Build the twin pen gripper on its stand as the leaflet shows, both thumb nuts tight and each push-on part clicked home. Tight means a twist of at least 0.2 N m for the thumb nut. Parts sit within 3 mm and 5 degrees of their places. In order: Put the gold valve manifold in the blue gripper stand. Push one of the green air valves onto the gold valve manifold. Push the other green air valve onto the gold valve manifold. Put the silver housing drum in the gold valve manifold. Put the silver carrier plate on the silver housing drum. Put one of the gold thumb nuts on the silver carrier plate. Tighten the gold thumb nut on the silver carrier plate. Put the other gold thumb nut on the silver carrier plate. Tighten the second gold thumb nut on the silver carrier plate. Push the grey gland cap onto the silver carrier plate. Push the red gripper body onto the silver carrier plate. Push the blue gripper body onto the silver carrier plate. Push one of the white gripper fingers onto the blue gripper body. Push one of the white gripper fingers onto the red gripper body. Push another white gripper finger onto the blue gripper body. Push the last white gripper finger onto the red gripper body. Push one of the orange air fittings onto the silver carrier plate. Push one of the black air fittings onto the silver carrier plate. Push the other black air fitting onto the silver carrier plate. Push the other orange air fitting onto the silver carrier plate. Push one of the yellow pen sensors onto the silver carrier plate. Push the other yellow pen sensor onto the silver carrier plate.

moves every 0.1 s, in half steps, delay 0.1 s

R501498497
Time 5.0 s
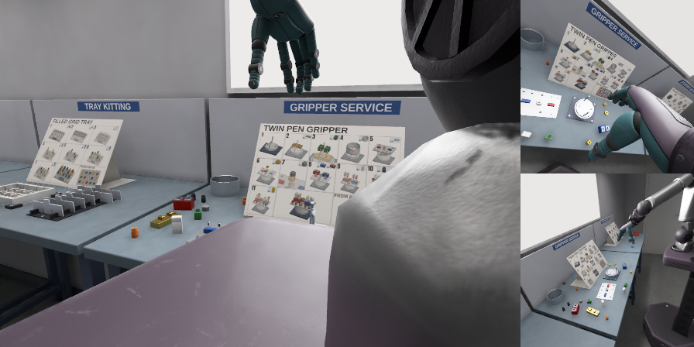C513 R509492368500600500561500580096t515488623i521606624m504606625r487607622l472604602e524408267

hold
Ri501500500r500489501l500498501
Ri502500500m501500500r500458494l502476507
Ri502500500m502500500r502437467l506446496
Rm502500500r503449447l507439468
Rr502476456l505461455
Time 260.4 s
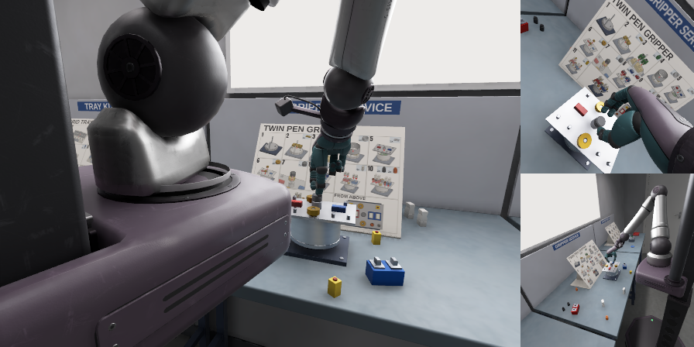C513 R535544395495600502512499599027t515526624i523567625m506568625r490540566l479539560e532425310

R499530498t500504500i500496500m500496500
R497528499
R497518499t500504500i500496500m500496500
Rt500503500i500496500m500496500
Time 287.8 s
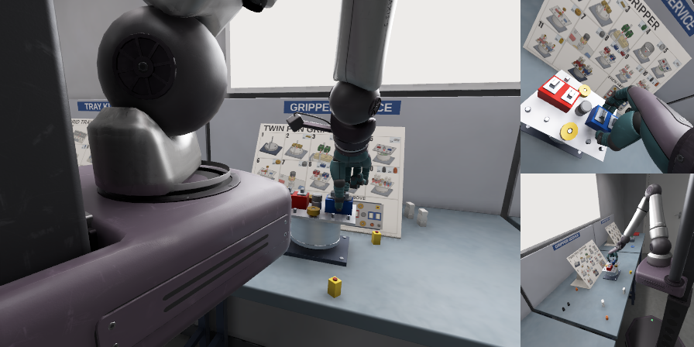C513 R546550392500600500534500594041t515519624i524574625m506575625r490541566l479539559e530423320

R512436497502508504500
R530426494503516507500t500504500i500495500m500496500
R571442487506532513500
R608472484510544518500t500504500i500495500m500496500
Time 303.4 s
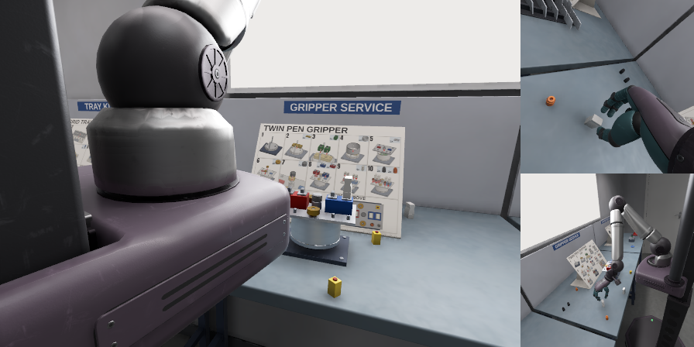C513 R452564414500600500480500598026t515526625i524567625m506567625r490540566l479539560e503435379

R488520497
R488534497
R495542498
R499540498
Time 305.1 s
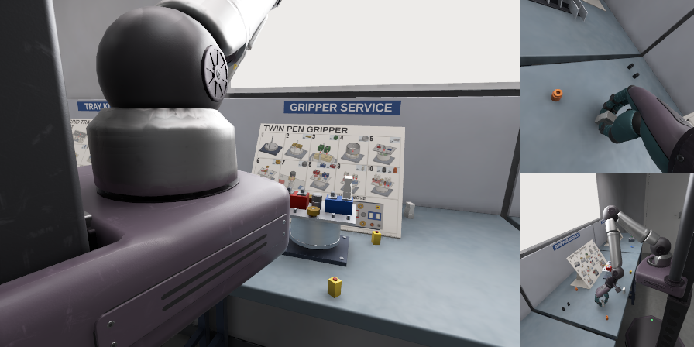C513 R450574414500600500480500598011t515535624i524560625m506560625r490540562l479539556e503446389

R501460497500496500500
R505432496500490500500r500501497l500501498e504430439
R509410496500482500500e506408413
R524388494501474502500
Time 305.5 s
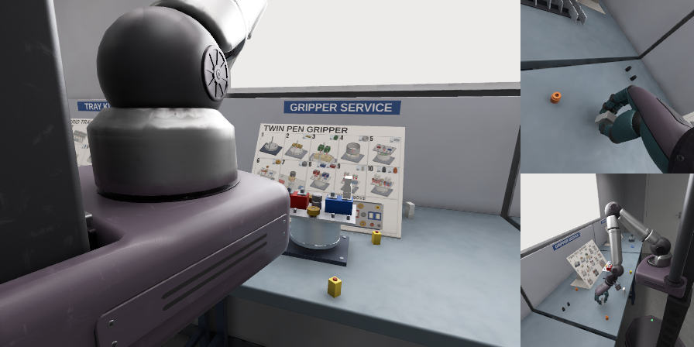C513 R451569414500600500477501597011t515535624i524560625m506560625r491540559l479540554e502440385

R539376490501466502500r499501499l500501498
R559388486501464502500
R575410481500464500500
R585434481499464498500r500501499l500501499
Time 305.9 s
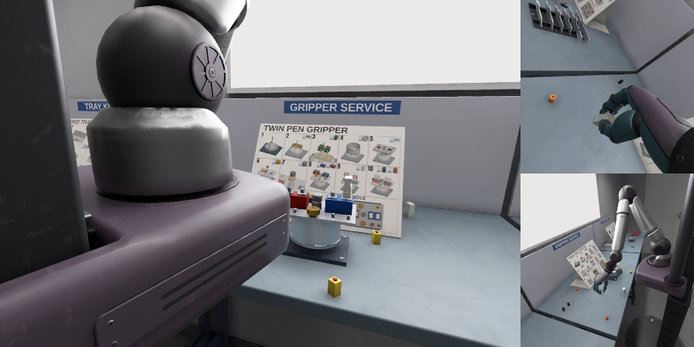C513 R455552413500600500464500593010t515535624i525560625m506560625r490541557l479541552e505422361

R596456481499464498500
R602470478500462500500
R613480475498460501500
R628484473499456503500
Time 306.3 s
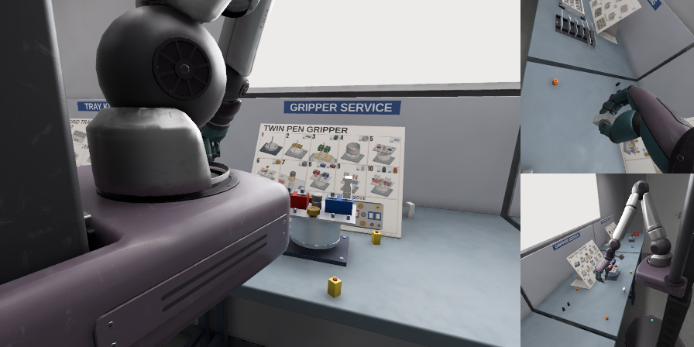C513 R471540410501600500442500581010t514535624i525560625m506560625r490542556l478542551e519420342

R640484472500452500500
R648484469500450500500
R648486469500452500500
R645488468498456501500
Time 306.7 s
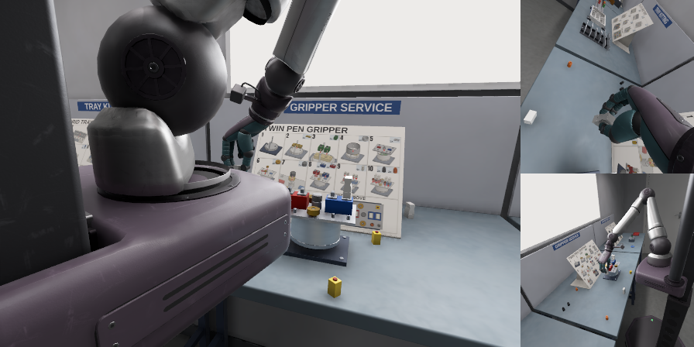C513 R494538405500600500422500562010t514535624i525560625m506560625r490542556l478542551e537429326

R633492471498460501500
R618496476499468498500
R593504479499476498500
R568512486499484498500
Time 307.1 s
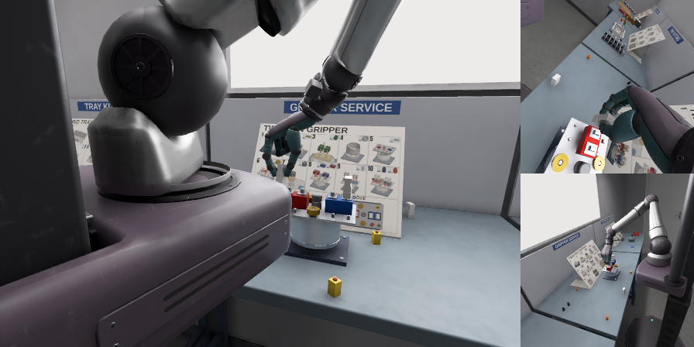C513 R518536400500600501409499542010t514535624i525560625m506560625r490542556l478542551e546438317

R542514491498490501500t504520493r500501500
R520510496
hold
hold
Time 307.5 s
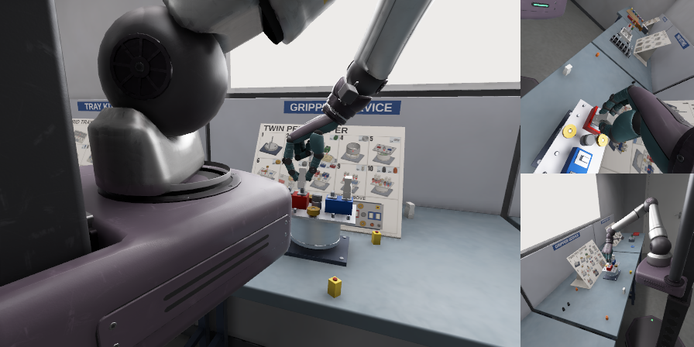C513 R527538398499600500406499534010t515535624i525560625m506560625r490543556l478542551e549442316

hold
hold
Rt502518493i497490497m500492496
hold
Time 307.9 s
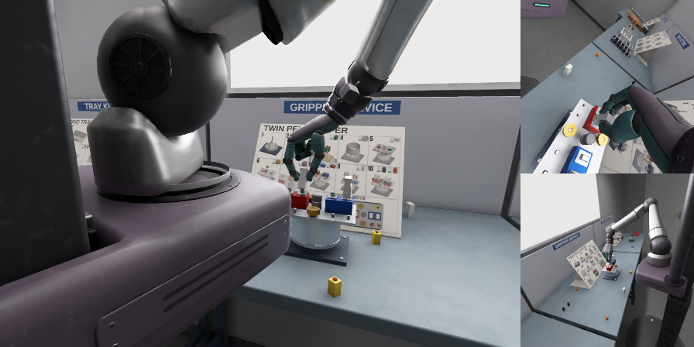C513 R527538398500600500406499534010t515535624i525560625m506560625r490543556l478542551e549442316

Rt502517494
Rm500493497
Rt502516494
hold
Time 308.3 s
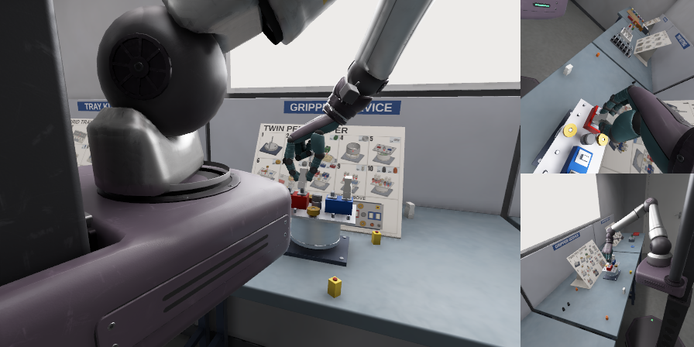C513 R527538398500600500406500534010t515535624i523561625m506560624r490543556l478542551e549442316

R500502500501500497500
R498502501505500496500
R496504502511500491500
R496506502515500489500
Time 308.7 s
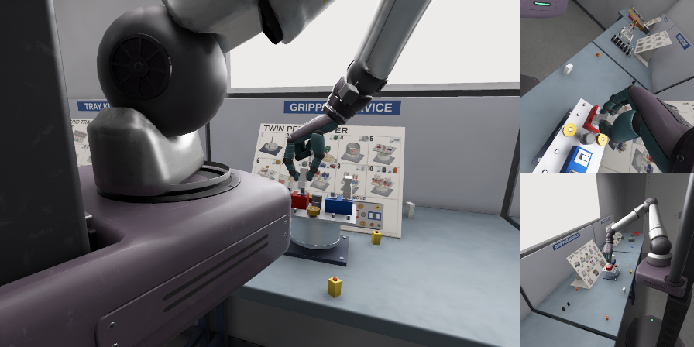C513 R527538398501600501406500534010t515535624i523560625m506560624r490543556l478542551e549442316

R497506503516500487500
R498506505516500487500
R496508506517500488500
R498512505512500493500
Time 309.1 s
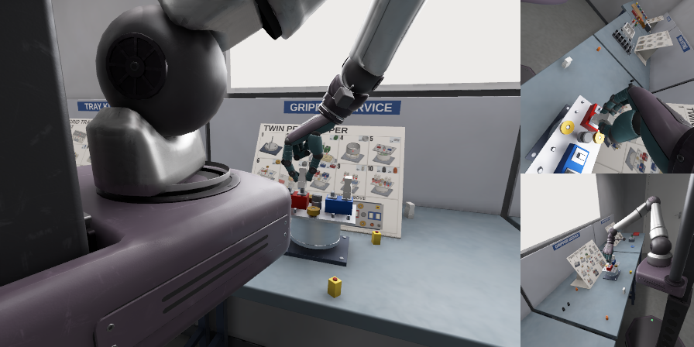C513 R527538399508599510406504534010t516535624i523560625m507560624r490543556l478542551e548440313

R497516503t500516495i499491497
R497516503
R496518502502500499500
hold
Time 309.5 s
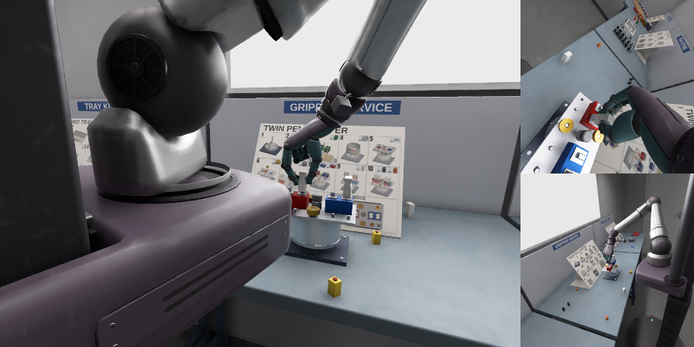C513 R527540400510599514406505534010t515534624i524560625m507559624r490543556l478542551e548441312

hold
hold
Rm499495498
hold
hold
R498506501
R498508501
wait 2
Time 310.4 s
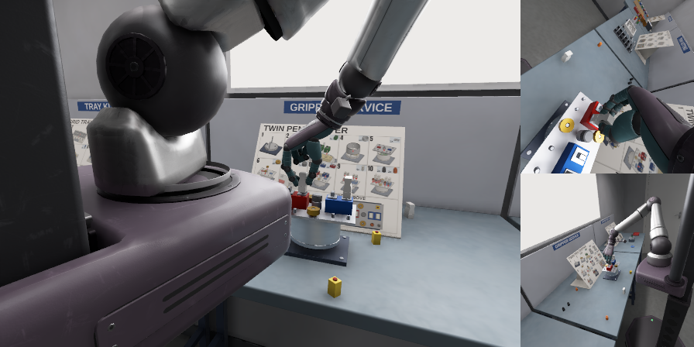C513 R527541399511598515406505534010t515534624i524560625m506559624r490543556l478542551e548441312

R496502502
R496494502
R498488501
R498484501t499517494
R496484502
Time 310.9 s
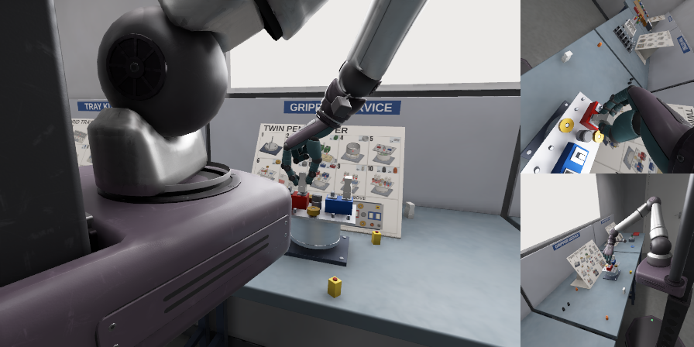C513 R527540399511598514406505534010t515534624i524560625m506559624r490543556l478542551e548441311

hold
hold
hold
hold
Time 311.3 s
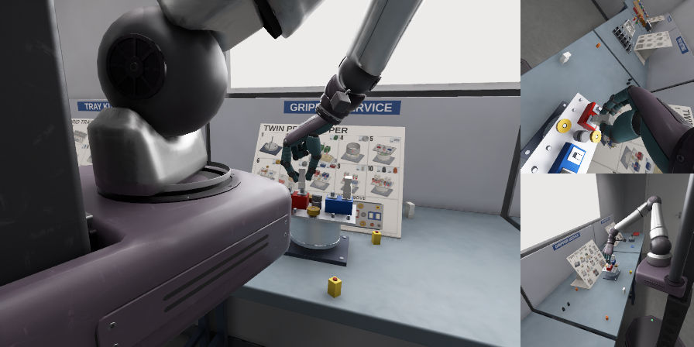C513 R527538400510598515406505534010t513535624i524560625m506561625r490543556l478542551e547440311

Rt502516494m500493497
hold
hold
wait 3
Rt503516495
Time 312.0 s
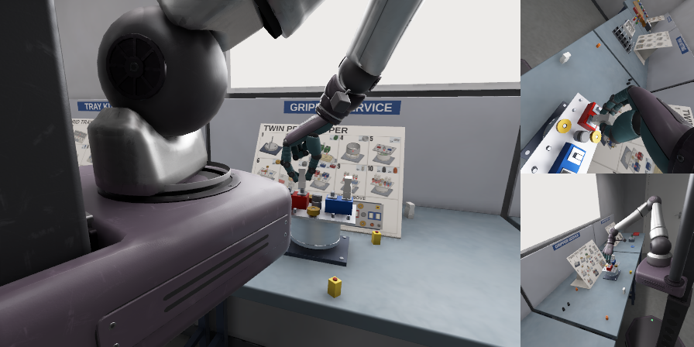C513 R527538400510598515406505534010t513535624i524560625m506561625r490543556l478542551e547440311

hold
hold
R498502496506502499500
R498502494513504501500
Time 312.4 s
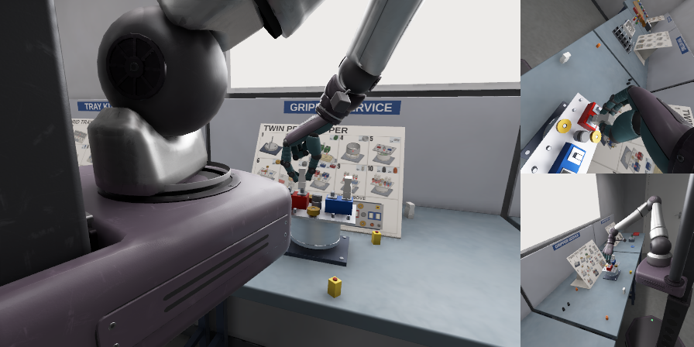C513 R527538400510598515406505534010t514535624i524560625m506560625r490543556l478542551e547440311

R497504493520504500500
R498506494520504502500
R498508496515502500500
R499512498
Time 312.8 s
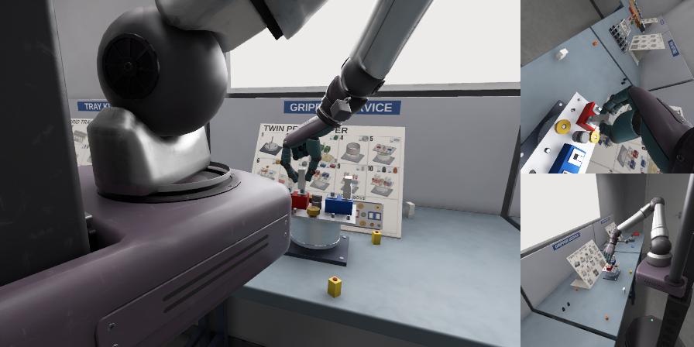C513 R527539399511596524407501536010t514535624i524560625m506560624r490543556l478542551e548442305

R498514501
R500518500
hold
R502514499t505514496m499490497
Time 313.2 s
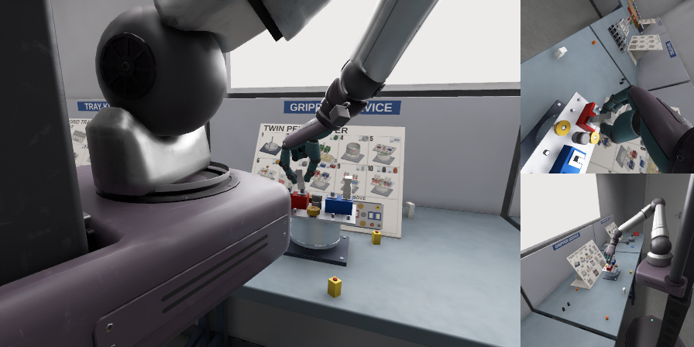C513 R526540399511596527407500536010t512536623i524560625m506562625r490543556l478542551e548443304

hold
hold
R504506500t507513496m500488495
R504500500
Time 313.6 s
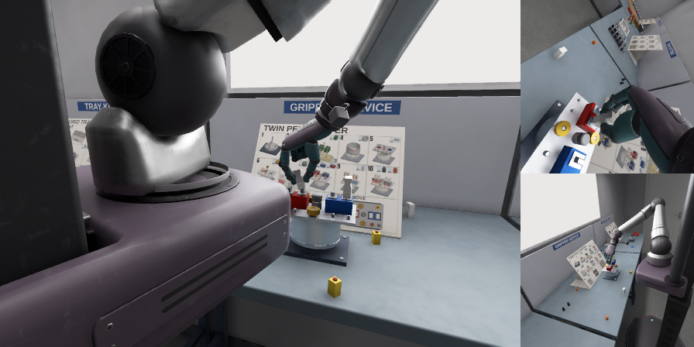C513 R526540399511596527407500536010t512536623i524560625m506563626r490543556l478542551e549444304

R504494498
R504492498
Rt505515495m499491496
R500494500
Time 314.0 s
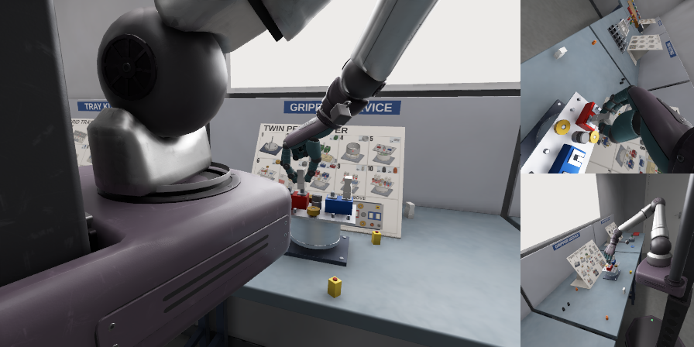C513 R527539399511596526407501536011t516534624i524560625m507559624r490543556l478542551e548443303

R497496499m499494498
hold
hold
R499500498503498503500t501516494
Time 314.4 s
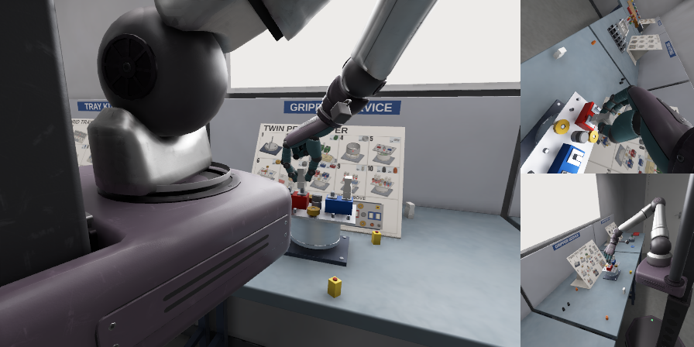C513 R527538399511596526407500537011t517534624i524560625m506559625r490543556l478542551e548443303

R500502500504494505500e507512497
R502502499504492505500
R502502499504492505500
R499504498503494503500
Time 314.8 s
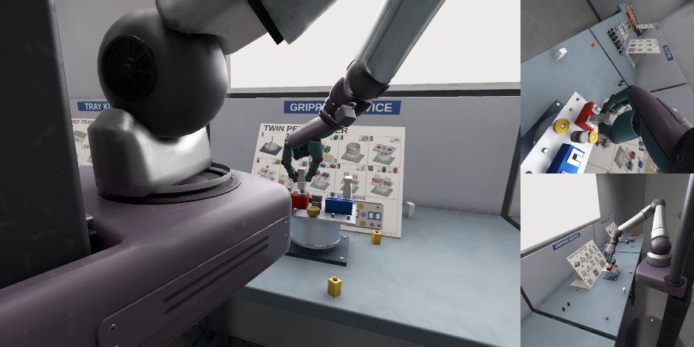C513 R527539399508596528406498534011t516534624i524560625m506559625r490543556l478542551e549445303

R499508498
R499510498
R497514499
hold
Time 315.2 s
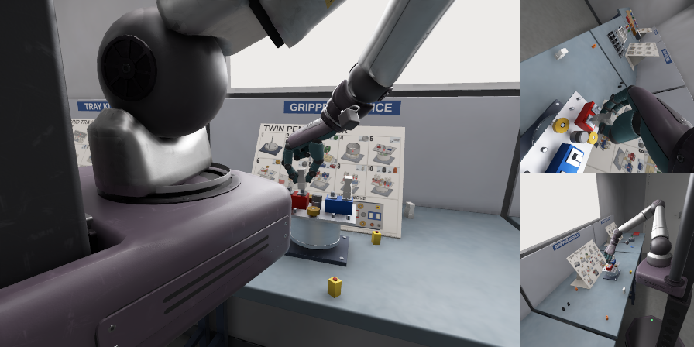C513 R527539400506595530405496532010t515535624i524560625m506560625r490543556l478542551e550447302

R498512496
hold
Rt503514496m500492496
hold
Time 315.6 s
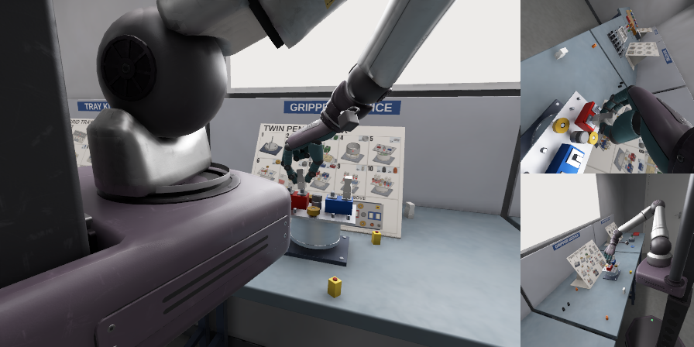C513 R527540400506595530405496532010t514535623i524560625m506561625r490543556l478542551e550447303

hold
R498504496
R498498496
R498494496
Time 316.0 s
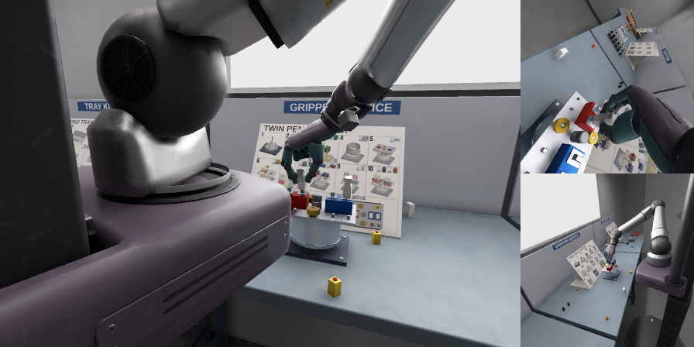C513 R527539400506595530405496532011t514535624i524560625m506560625r490543556l478542551e550447303

R499490498
hold
hold
hold
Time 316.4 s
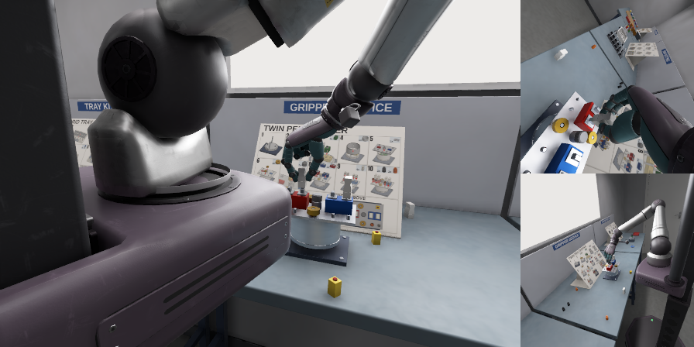C513 R527538400506595530405496532011t515534624i524560625m506560624r490543556l478542551e550446302

hold
R498502496507502501500
R498504494512504503500
R498508494
R498508496
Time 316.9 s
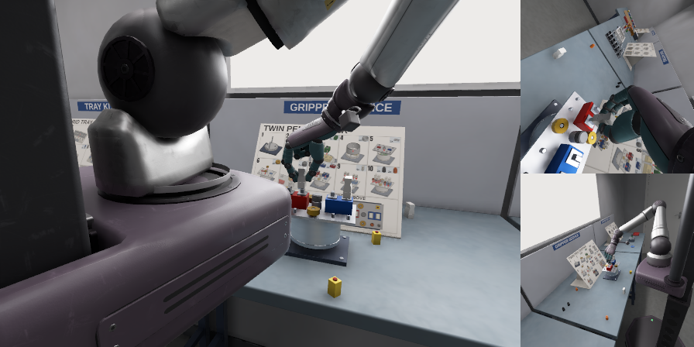C513 R527539400506594533405495532011t515534624i524560625m506560624r490543556l478542551e550448300

R497512499
R497514499
hold
R499512498500500500500
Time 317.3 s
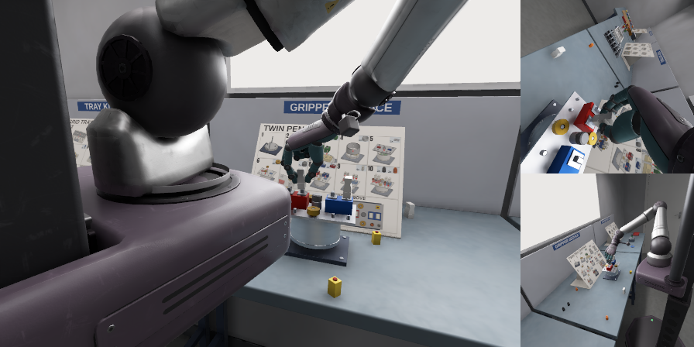C513 R526539399505593535406493533011t513535624i524560625m506561625r490543556l478542551e551449299

hold
hold
R502504499
R502498499t506514496i498491497
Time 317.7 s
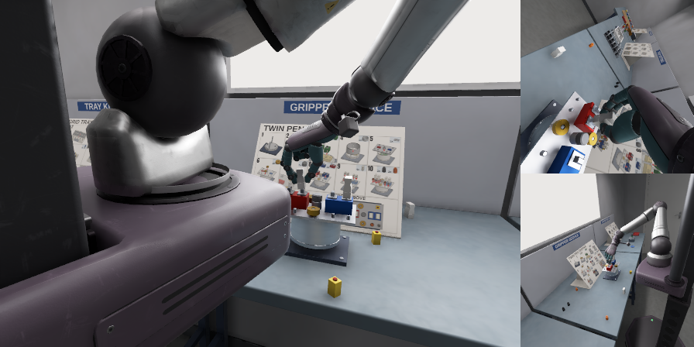C513 R526540399505593535406493533010t513535624i524560625m506561625r490543556l478542551e551450298

R502494499
R500490500
hold
R497494499t502516495m500494498
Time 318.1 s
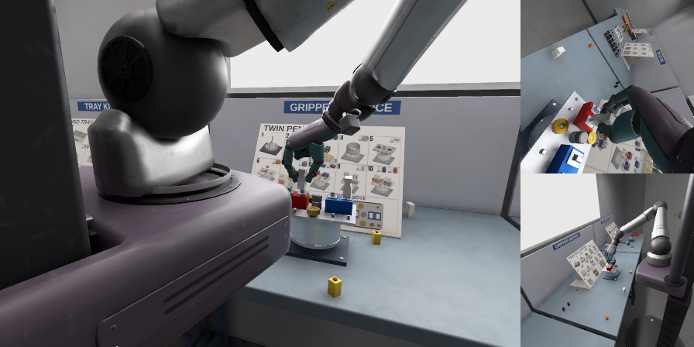C513 R527539399505593535406493533011t516534624i523560625m506559624r490543556l478542551e551449298

hold
hold
R498500496499498494500
R498502496498496490500
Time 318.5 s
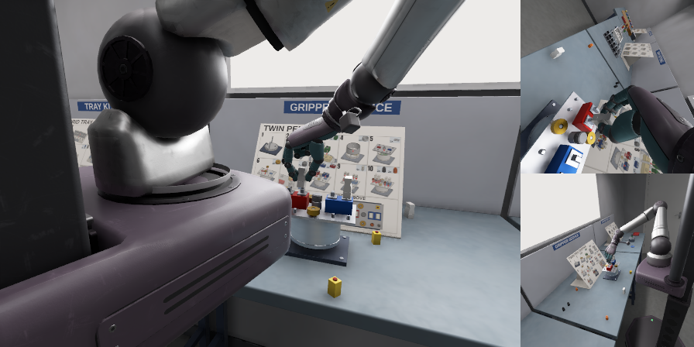C513 R527538399505594535406493533011t516534624i523560625m506559625r490543556l478542551e550449298

R498506496t500516495
R497510497
R499512498499498498500
R499512498
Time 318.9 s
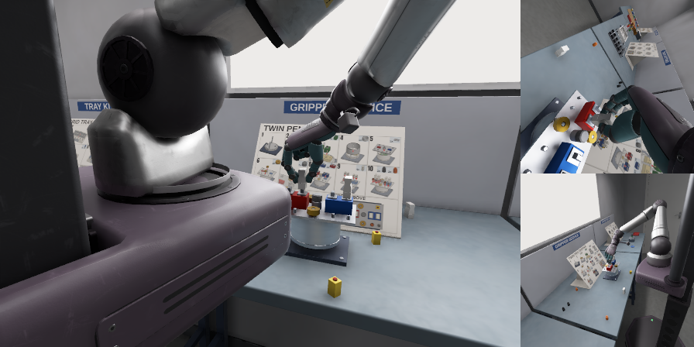C513 R527539399509594534405497531011t515534624i523560625m506559625r490543556l478542551e550447299

hold
hold
hold
R498502501t502520493i499489496m499492496l500500501
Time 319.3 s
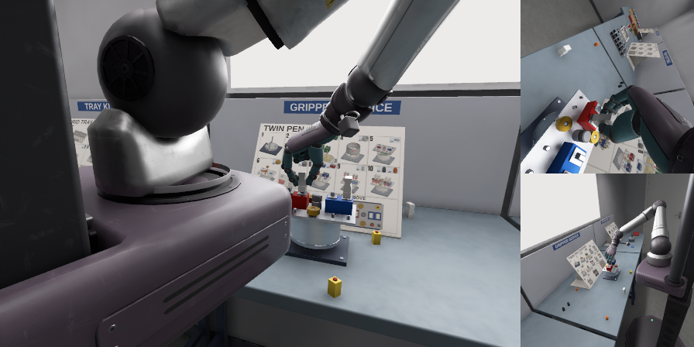C513 R527541399509594534405498531011t515534624i523560625m506559625r490543556l478542551e550448300

Rt503531486i498484493m499487493
Rt504534484i497482492m499485492
R497504499i497482492
Rt504534484l501500500
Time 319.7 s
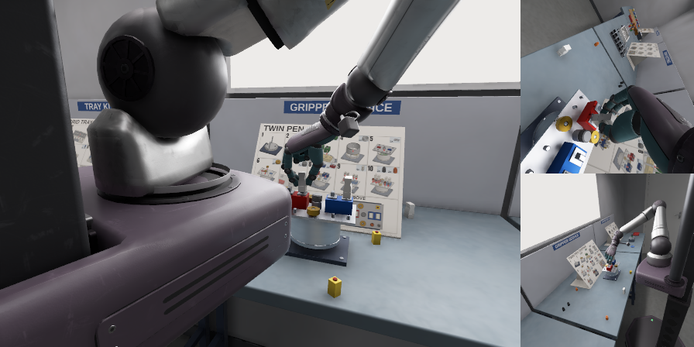C513 R527541399509594534405498531010t515535624i523559625m506559624r490543556l478542551e550448300

R497504499
R498508501
R498512501
R498518501
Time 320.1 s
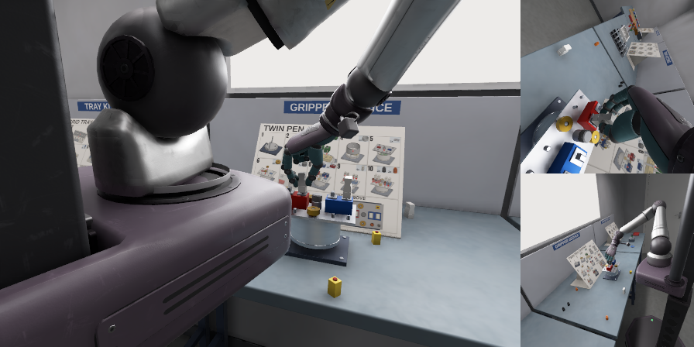C513 R527541399509594534405498531009t515535624i524559625m506559624r490543556l478542551e550448300

R498522501
R498526501t505535482i497483493
R498528501
R499528503
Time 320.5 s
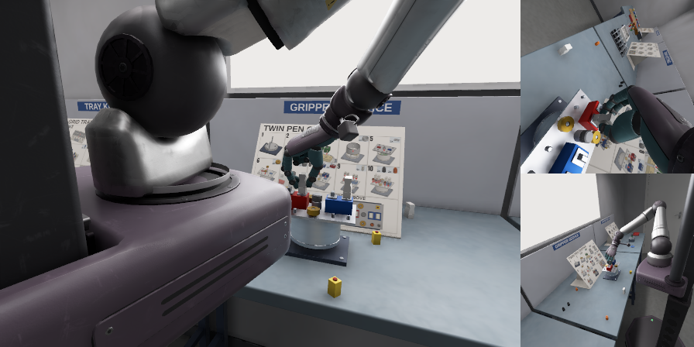C513 R527542399509593535405498531009t514534624i524558624m505558623r490543556l478542551e551448300

R499530503
hold
hold
R498514501t505534485i496486495m500488496
R497502499t504530488i497488496m500490497
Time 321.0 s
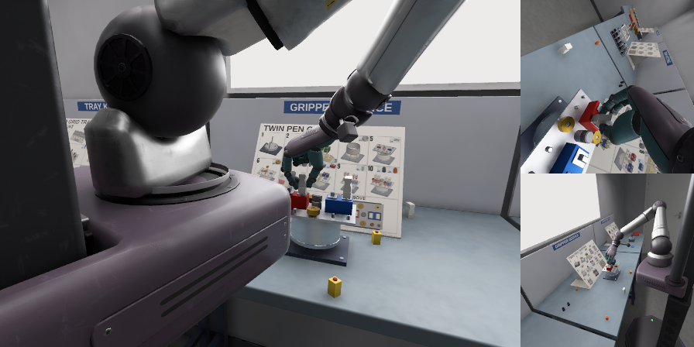C513 R527542399509593535405498531009t514534624i525558624m505558622r490543556l478542551e551449300

R497494499t504527490i497489497m500491498
R497490499t504524491i498490496m500492497
R497490499t503523492i498490496m500492497
Rt502522492i498490496
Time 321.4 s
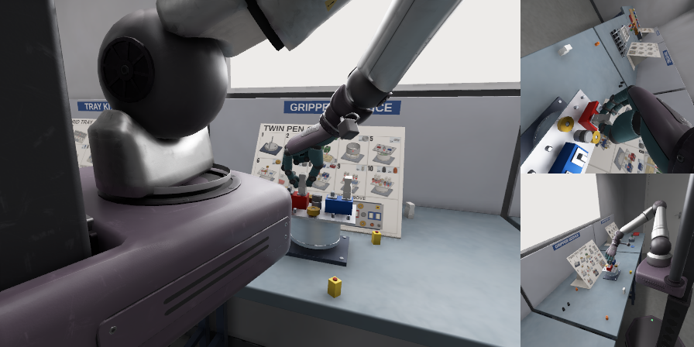C513 R527541398509594534405498531010t515534624i524559625m506559624r490543556l478542551e550448300

Rt501521493i498491497m500493497
Rt501520493
hold
Rt501519493i499491497
R497496499
R497498499t500515495i499494498m500495498
Rt500505498i499498499m500498499
Rt500499500i499501500m500501500
R499500498t500497500i500503500m500503500
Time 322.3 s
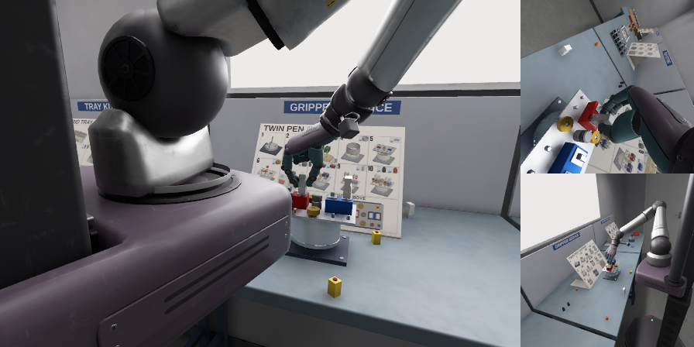C513 R527541399509594534405498531011t515533625i524560625m507559624r490543556l478542551e550448300

R499500498t500496500i500505500m500505500
hold
Ri500502500m500502500r500499502l500499501
Rm500501501r500500504l500500503
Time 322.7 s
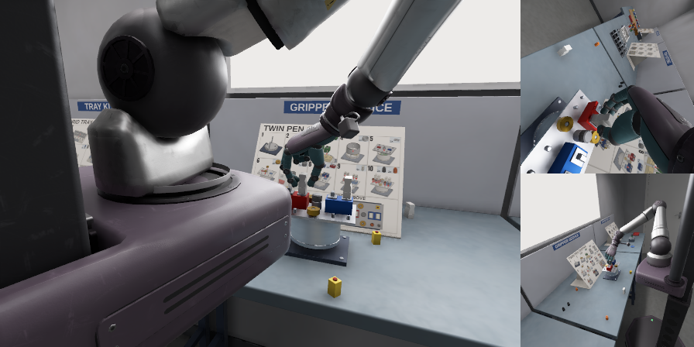C513 R527541399509594534405498531019t515529625i523563625m507563624r490543556l478542551e550448300

Rt500501500r500499504l500499504
hold
Rr500497504l501498505
Rr500498504l501498503
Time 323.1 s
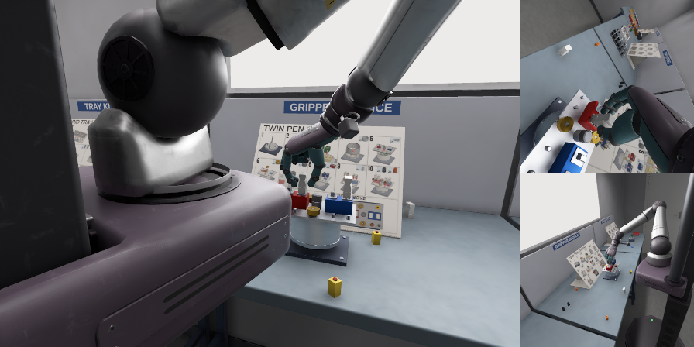C513 R527541399509594534405498531021t515529625i523564625m507564625r490542560l478541555e550448300

Rr500499505l501499503
Rr500500502
R497496499r500500502l500500501
R497478499l500500501
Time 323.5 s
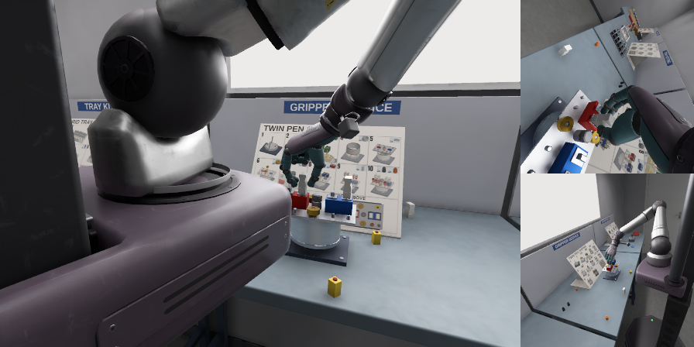C513 R527541399509594534405498531020t516529625i523564625m507564625r490540565l479539559e550448300

R497458499
R499444498
R498446496
R499462498
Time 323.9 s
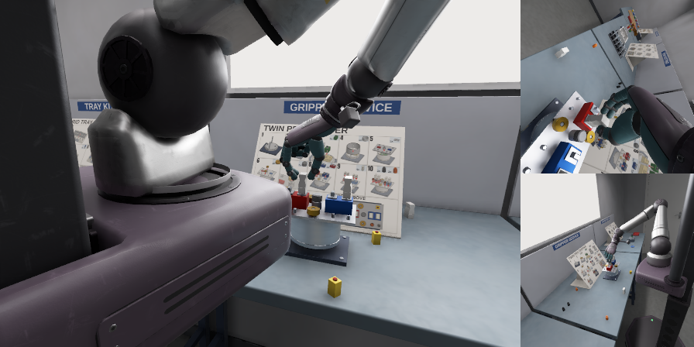C513 R527536399509594534405498531020t516529625i523564625m507564625r490540566l479539560e548445298

hold
hold
hold
hold
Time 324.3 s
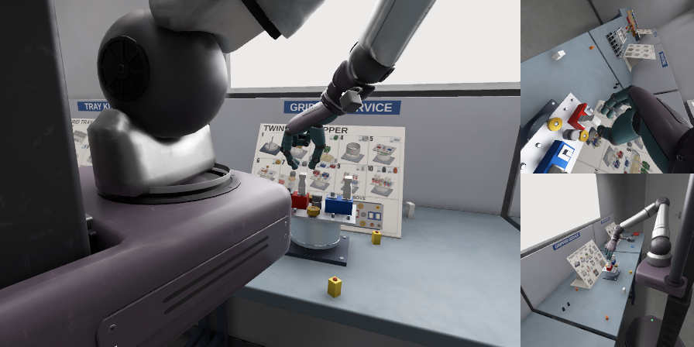C513 R527531399509594534405498531020t516529625i523564625m507564625r490540566l479539560e546443297

Rt499496501i500506502m499497498
Rt499483502i498520503m498485486
Rt499469501i497532501m499479468
Rt500465498i494533497m500486460
Rt501475496i494521495m501494466
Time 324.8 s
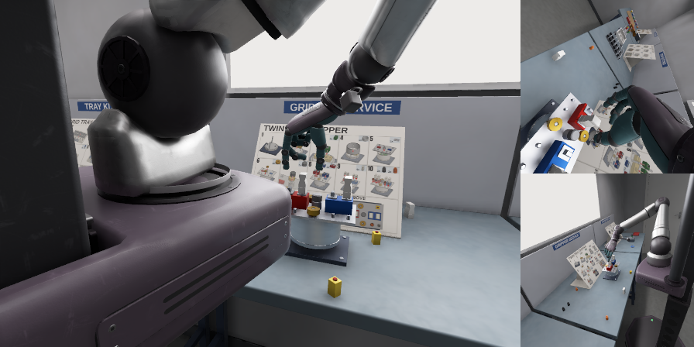C513 R527531399509594534405498531039t514513627i522584629m505549610r490540566l479539560e546443297

Ri495510497m501500482
Rm501500492
hold
hold
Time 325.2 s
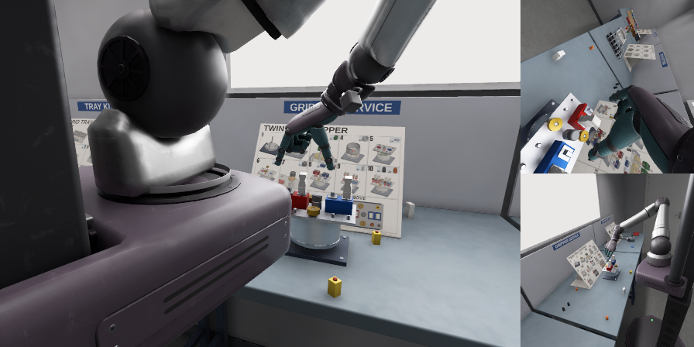C513 R527531399509594534405498531071t515489623i516605624m506544576r490540566l479539560e546443297

Rt500499500
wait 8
R506482498498506501500t500514502i500482502
R516464497496512502500
R547458497494524502500t500514501i500485501
